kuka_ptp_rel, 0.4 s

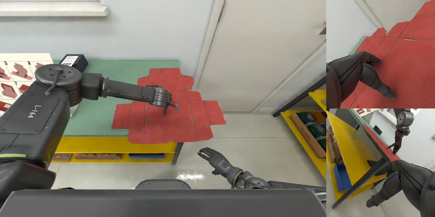R joints -13 83 -62 139 -59 -35 99, 243 -196 721, 27 18 -95, 77 56 32, 81, tips 12 -11 103, 17 88 105, 3 90 106, -10 90 102, -24 88 86. L joints 85 18 -113 98 40 -57 86, 524 -24 774, 2 0 -100, -95 30 -2, 81, tips 12 11 103, 18 -89 104, 3 -91 105, -11 -90 102, -24 -88 86. Torso joints 644. Base. Head 0 54. Camera 124 -2 1304, 58 0 -81, 0 -100 0

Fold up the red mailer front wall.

R: PTP_REL {A1 3.93, A2 -4.38, A3 -1.75, A4 2.85, A5 18.38, A6 -4.34, A7 -18.30}
L: SET_middle({middle_x 0.0, middle_y 1.0, middle_z 0.3})
